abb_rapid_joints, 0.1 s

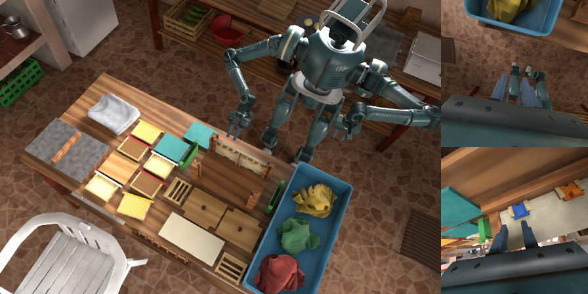R joints 31 56 -45 117 -155 64 -118, 523 -268 124, 72 1 -70, 10 99 11, 29. L joints 119 56 -106 128 -72 86 70, 341 200 271, 0 -1 -100, 0 -100 1, 30. Torso joints 429. Base. Camera 1331 18 1548, -45 -19 -88, -49 87 6
T_ROB_R: MoveAbsJ [30.9,56.0,-45.4,117.0,-154.8,64.3,-117.8], vmax, fine, tool0;
T_ROB_R: g_MoveTo 29.0;
T_ROB_L: MoveAbsJ [119.0,56.1,-106.2,128.4,-72.4,86.3,69.6], vmax, fine, tool0;
T_ROB_L: g_MoveTo 29.7;
Set_torso [428.9];
Set_base [0.0,0.0,0.0];

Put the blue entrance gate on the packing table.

T_ROB_R: MoveAbsJ [33.1,52.7,-48.4,113.5,-156.9,64.2,-122.5], vmax, fine, tool0;
T_ROB_R: g_MoveTo 26.0;
